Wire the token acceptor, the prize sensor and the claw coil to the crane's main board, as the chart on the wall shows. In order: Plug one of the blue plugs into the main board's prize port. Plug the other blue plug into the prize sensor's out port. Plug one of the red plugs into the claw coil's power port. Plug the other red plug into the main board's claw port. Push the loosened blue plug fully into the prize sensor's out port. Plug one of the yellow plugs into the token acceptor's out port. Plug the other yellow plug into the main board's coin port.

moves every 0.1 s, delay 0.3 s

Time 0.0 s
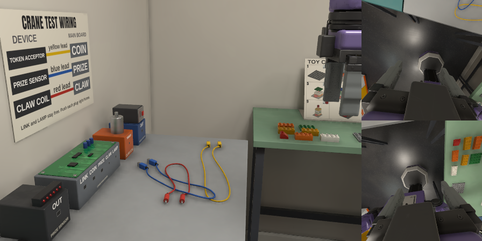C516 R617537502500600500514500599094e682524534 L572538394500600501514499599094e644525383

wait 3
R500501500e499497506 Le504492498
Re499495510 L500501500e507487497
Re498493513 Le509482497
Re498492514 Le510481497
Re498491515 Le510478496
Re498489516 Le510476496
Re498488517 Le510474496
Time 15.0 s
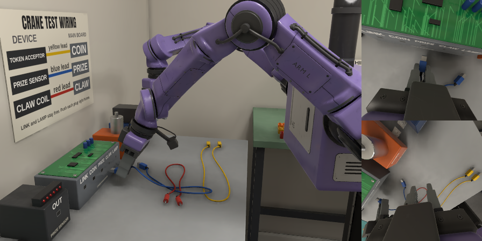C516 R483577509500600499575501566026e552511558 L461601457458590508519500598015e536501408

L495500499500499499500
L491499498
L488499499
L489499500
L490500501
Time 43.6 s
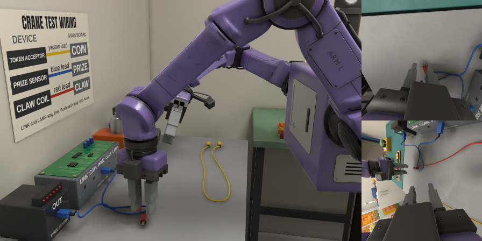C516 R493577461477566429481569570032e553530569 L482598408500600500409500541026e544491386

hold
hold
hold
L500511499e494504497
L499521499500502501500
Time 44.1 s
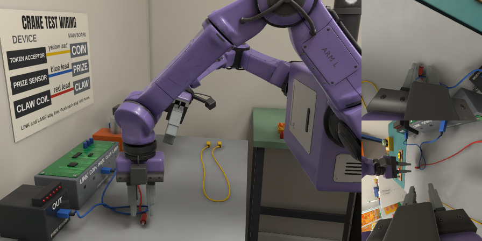C516 R493577460477564427480571568032e553530569 L481601408501600500400501498026e543492393

L499526499
L499522499
L500513499
L501506500
hold
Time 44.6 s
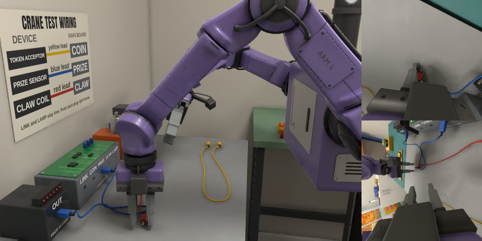C516 R493577460477564427480571568032e553530569 L481606408500600500400500500026e540494393

hold
hold
L500500500500500500474
hold
hold
hold
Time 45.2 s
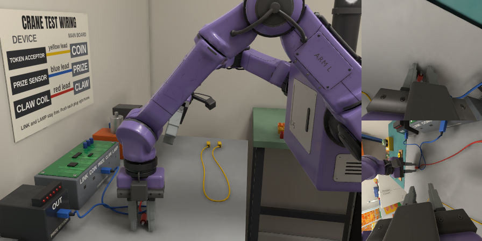C516 R493577460477564427480571568032e553530569 L481609408500600500400500500026e539495393

L500497501500501500500
L500485505503505501500
L499472512507512502500
L499470523514524506500
L499476532519534509500
L499484539522540514500e502509440
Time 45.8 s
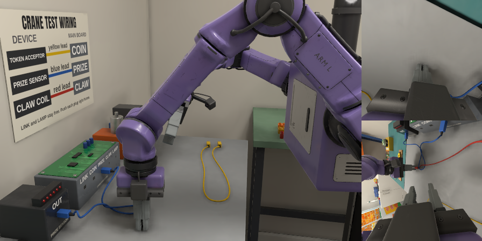C516 R493577460477564427480571568032e553530569 L481608409499600501400499502004e539495393

L498487541522542517500
L498487542522541521500
R500501499 L498487541521540524500
R498506493 L499486541521538527500
R496512485 L499486540519536528500
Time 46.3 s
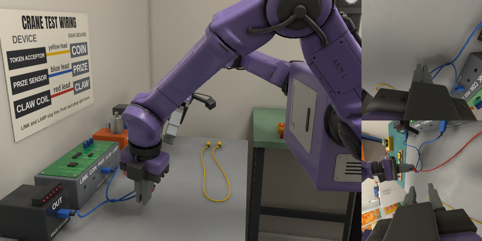C516 R493577460477564427480571568032e553530569 L480598422491596527413479544004e543494374

R492520476 L499488535517531527500
R491525471 L499490528514524524500
R490527470 L500493518509515516500
R492525472
R494520477e480506478
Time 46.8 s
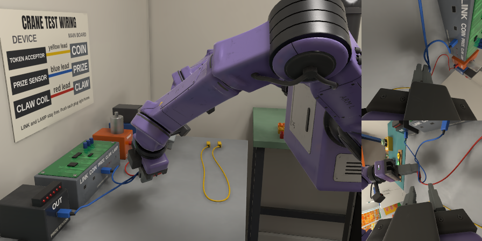C516 R492581456477564427480570568032e549530566 L479593438482578560462439569004e540508354

R496515484e486506484
R497508491e492505491
Re496501495
R500500499
hold
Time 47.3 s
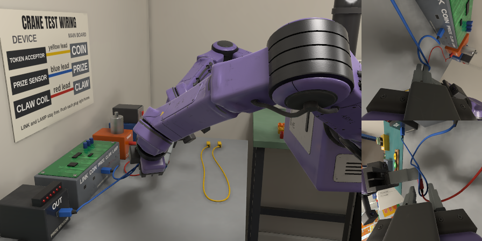C516 R489591444478564427480570568032e539531556 L479591442479571568480429568004e540514349

hold
hold
hold
R501499501
hold
hold
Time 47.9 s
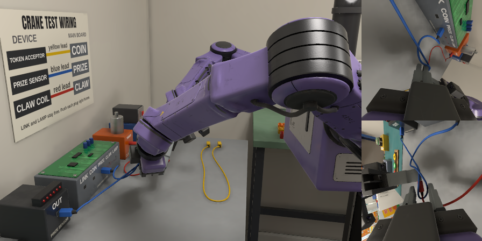C516 R488592443477564427480571568032e538531555 L479591442479570568480429568004e540514349

hold
hold
hold
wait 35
L501500501
hold
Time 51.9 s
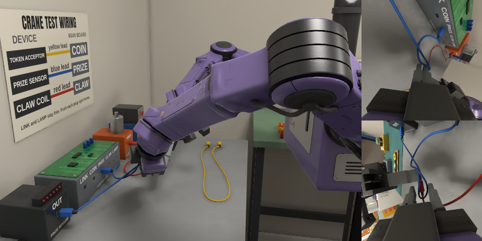C516 R488591443477564427480571568032e538531555 L479591443480571568480429568004e540514349

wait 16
R503494507
R505487514 L500499501500500501500
R505477521 L498493499499501506500
R504471523 L495485498498501512500
R498464517 L492477496496501518500
